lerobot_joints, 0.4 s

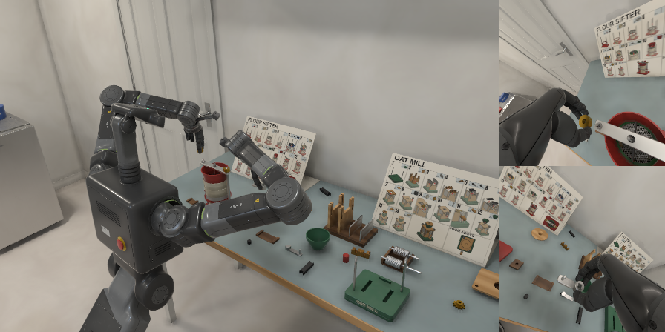R joints 131 58 -96 130 -95 87 -106, 395 -199 282, 0 -1 -100, 100 -4 0, 15, tips 15 32 124, 24 63 125, 6 62 124, -10 43 56, -22 42 51. L joints 143 36 -118 113 93 -95 113, 444 205 291, 0 0 -100, -67 -74 0, 20, tips 15 -27 124, 23 -62 126, 6 -62 125, -10 -43 56, -22 -42 51. Torso joints 262. Base. Camera -492 -1056 991, 62 64 -46, 70 -71 -6
{"right_j1.pos": 130.7, "right_j2.pos": 57.7, "right_j3.pos": -96.4, "right_j4.pos": 129.8, "right_j5.pos": -94.8, "right_j6.pos": 86.6, "right_j7.pos": -105.9, "right_grip.pos": 16, "right_thumb_x.pos": 15.3, "right_thumb_y.pos": 32.2, "right_thumb_z.pos": 123.7, "right_index_x.pos": 23.6, "right_index_y.pos": 62.5, "right_index_z.pos": 124.8, "right_middle_x.pos": 6.3, "right_middle_y.pos": 61.7, "right_middle_z.pos": 124.3, "right_ring_x.pos": -9.8, "right_ring_y.pos": 43.1, "right_ring_z.pos": 55.6, "right_little_x.pos": -21.9, "right_little_y.pos": 41.6, "right_little_z.pos": 50.7, "left_j1.pos": 143.4, "left_j2.pos": 35.9, "left_j3.pos": -118.4, "left_j4.pos": 113.2, "left_j5.pos": 93.2, "left_j6.pos": -95.0, "left_j7.pos": 113.3, "left_grip.pos": 21, "left_thumb_x.pos": 14.9, "left_thumb_y.pos": -27.2, "left_thumb_z.pos": 124.3, "left_index_x.pos": 23.4, "left_index_y.pos": -62.1, "left_index_z.pos": 125.6, "left_middle_x.pos": 6.2, "left_middle_y.pos": -62.4, "left_middle_z.pos": 125.3, "left_ring_x.pos": -9.8, "left_ring_y.pos": -43.4, "left_ring_z.pos": 55.5, "left_little_x.pos": -21.8, "left_little_y.pos": -41.8, "left_little_z.pos": 51.0, "t1.pos": 262.0, "forward.pos": 0.0, "left.pos": 0.0, "turn_left.pos": 0.0}

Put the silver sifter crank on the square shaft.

{"right_j1.pos": 130.7, "right_j2.pos": 57.7, "right_j3.pos": -96.4, "right_j4.pos": 129.8, "right_j5.pos": -94.8, "right_j6.pos": 86.6, "right_j7.pos": -105.9, "right_grip.pos": 0, "right_thumb_x.pos": 15.5, "right_thumb_y.pos": 42.9, "right_thumb_z.pos": 120.6, "right_index_x.pos": 22.6, "right_index_y.pos": 56.4, "right_index_z.pos": 123.3, "right_middle_x.pos": 6.2, "right_middle_y.pos": 56.2, "right_middle_z.pos": 122.0, "right_ring_x.pos": -9.9, "right_ring_y.pos": 43.4, "right_ring_z.pos": 55.4, "right_little_x.pos": -21.6, "right_little_y.pos": 41.6, "right_little_z.pos": 50.7, "left_j1.pos": 141.5, "left_j2.pos": 30.0, "left_j3.pos": -119.5, "left_j4.pos": 107.0, "left_j5.pos": 99.3, "left_j6.pos": -101.8, "left_j7.pos": 128.0, "left_grip.pos": 5, "left_thumb_x.pos": 17.2, "left_thumb_y.pos": -39.3, "left_thumb_z.pos": 121.3, "left_index_x.pos": 21.9, "left_index_y.pos": -53.2, "left_index_z.pos": 122.7, "left_middle_x.pos": 6.0, "left_middle_y.pos": -58.4, "left_middle_z.pos": 123.3, "left_ring_x.pos": -9.9, "left_ring_y.pos": -43.6, "left_ring_z.pos": 55.3, "left_little_x.pos": -21.5, "left_little_y.pos": -41.7, "left_little_z.pos": 51.0, "t1.pos": 261.9, "forward.pos": -0.1, "left.pos": 0.0, "turn_left.pos": 0.0}
